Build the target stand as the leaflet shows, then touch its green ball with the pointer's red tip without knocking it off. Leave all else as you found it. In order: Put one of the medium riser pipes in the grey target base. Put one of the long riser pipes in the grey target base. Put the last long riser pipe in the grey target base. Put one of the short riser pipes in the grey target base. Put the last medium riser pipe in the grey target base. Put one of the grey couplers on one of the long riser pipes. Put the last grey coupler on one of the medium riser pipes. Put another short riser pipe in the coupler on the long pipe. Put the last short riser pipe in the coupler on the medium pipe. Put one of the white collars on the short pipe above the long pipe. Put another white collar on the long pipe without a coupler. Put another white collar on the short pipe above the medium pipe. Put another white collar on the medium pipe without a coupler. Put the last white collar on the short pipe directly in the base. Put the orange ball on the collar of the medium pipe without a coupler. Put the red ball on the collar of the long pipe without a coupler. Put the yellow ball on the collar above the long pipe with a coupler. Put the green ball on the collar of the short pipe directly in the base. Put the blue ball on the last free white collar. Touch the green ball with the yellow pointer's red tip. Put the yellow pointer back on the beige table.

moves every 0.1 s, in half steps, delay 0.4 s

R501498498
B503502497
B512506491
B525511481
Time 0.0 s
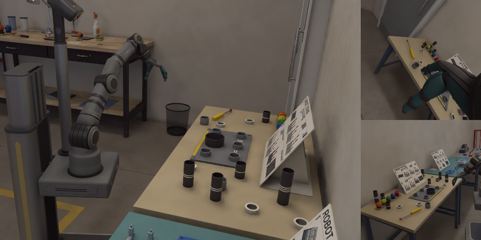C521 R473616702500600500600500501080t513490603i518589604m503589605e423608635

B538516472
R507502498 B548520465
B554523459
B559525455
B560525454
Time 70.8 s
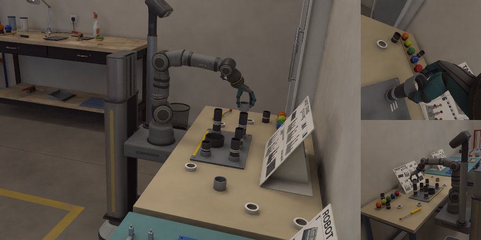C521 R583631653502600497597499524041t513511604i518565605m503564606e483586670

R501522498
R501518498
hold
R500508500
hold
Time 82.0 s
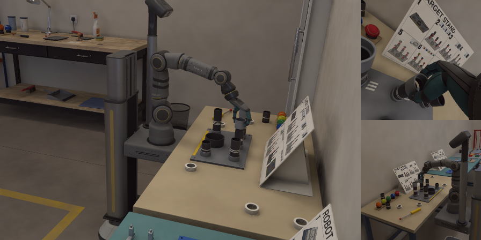C521 R575642622501600503581501441041t512512604i518565605m503565605e482586669

R502510499
R501506498
Rt501518497i499489498m501494499
hold
hold
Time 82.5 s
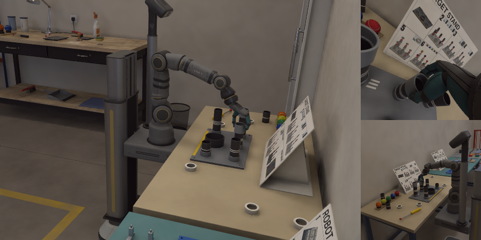C521 R575647622501600503581501441041t512512604i518565605m503565605e483586669

R501500498t500509499i499494499m501497499
Rt500499500i500499500m499500500
Ri500501500m500501500
R500500500t500499500i500502500m500502500
Rt500499500i500503500m500503500
Rt500498500i500503500m500503500
Rt500492500i500509500m500508500
R502496499t500492500i500510500m500509500
R502476499
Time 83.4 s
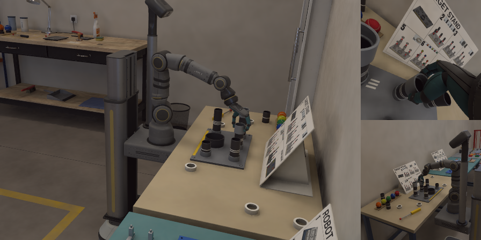C521 R575647622501600503581501441045t512509604i518567605m503567605e483586669

R503450503500498500500
R510420515501492498500
R521404535500486500500
R538410563500482500500
R550426585498478499500
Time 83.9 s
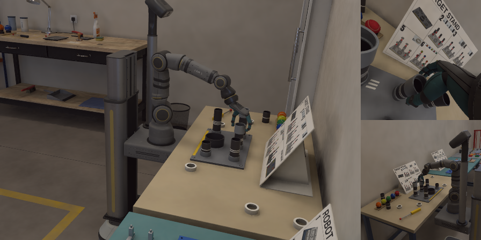C521 R575643622501600503581501441063t512501604i518578605m503577605e482586669

R560450603498478499500
R566468611500478500500
R568484616500478500500
R568494616500478500500
R566502615500478500500
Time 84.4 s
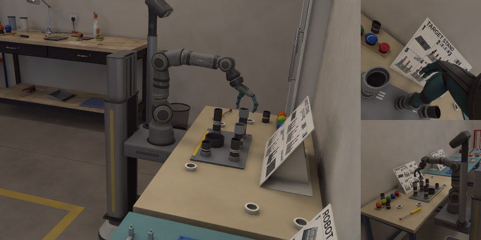C521 R582626635501600502587500451064t512501604i518578605m503577605e483586669

R566508615500478500500
R566514615500478500500
R566520615501480498500
R567526613501480498500
R565532613501480498500
